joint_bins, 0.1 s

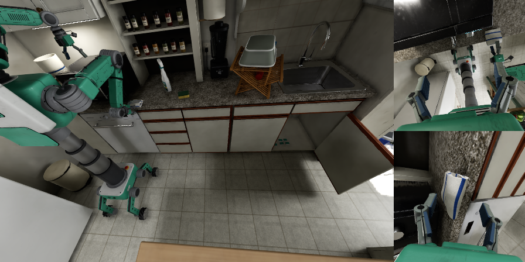R joints 99 3 9 134 2 96 80, 412 -249 897, 87 1 -49, -49 -1 -87, 85. L joints 152 -10 36 77 -9 -75 39, 474 -3 1290, 0 0 -100, 0 -100 0, 116. Torso joints 414. Base. Camera -467 -941 1581, 65 14 -75, 8 -99 -12

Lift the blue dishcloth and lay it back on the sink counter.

128 128 128 125 128 125 128 188 128 128 128 128 128 128 128 255 128 128 128 128
